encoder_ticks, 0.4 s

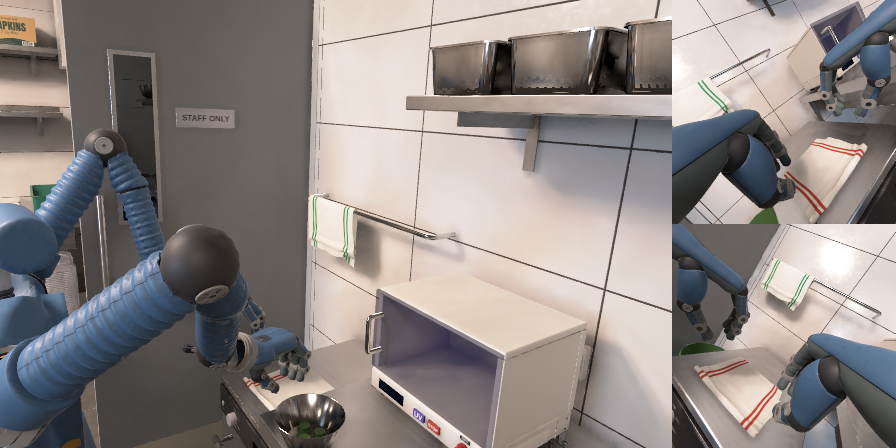R joints 143 34 27 139 11 44 -53, 605 -140 154, 37 15 -92, 85 34 40, 28, tips 26 48 198, 37 102 200, 7 102 200, -22 103 194. L joints 151 6 15 138 -6 45 -13, 607 98 154, 38 -16 -91, -84 35 -41, 28, tips 27 -48 198, 37 -101 200, 7 -102 199, -22 -103 193. Torso joints 88. Camera 90 -1157 859, 54 81 -23, 84 -54 4
3674,2436,2352,3632,2171,2549,1450,28,26,48,198,37,102,200,7,102,200,-22,103,194,3761,2115,2223,3620,1983,2564,1903,28,27,-48,198,37,-101,200,7,-102,199,-22,-103,193,88

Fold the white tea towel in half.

3685,2364,2354,3601,2279,2516,1463,28,26,48,198,37,102,200,7,102,200,-22,103,194,3695,2127,2261,3500,1887,2460,1895,28,27,-48,198,37,-101,200,7,-102,199,-22,-102,194,88
